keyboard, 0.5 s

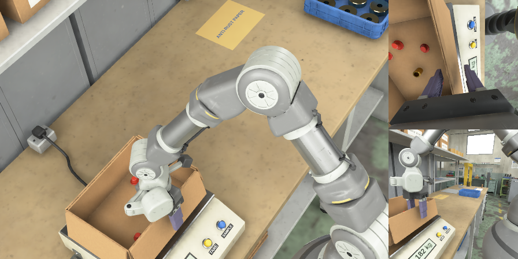R -152 1230 693, 8 100 -5, 81 -9 -58, 52. Camera 1389, -6 79 61, 100 7 0

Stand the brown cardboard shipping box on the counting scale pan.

> d3 r83 w1
